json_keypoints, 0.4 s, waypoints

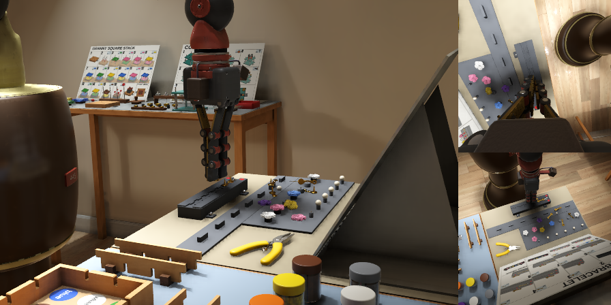R 521 -140 61, 0 0 -100, -85 53 0, 1. Camera 637 -1062 287, -9 97 -21, 100 9 -2
{"arm": {"points": [521.3, -139.3, 181.5, 530.1, -145.3, 61.4, 511.8, -134.0, 61.5]}}

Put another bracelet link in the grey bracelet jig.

{"arm": {"points": [520.8, -139.1, 178.6, 529.2, -144.5, 58.6, 512.2, -134.0, 58.6]}}
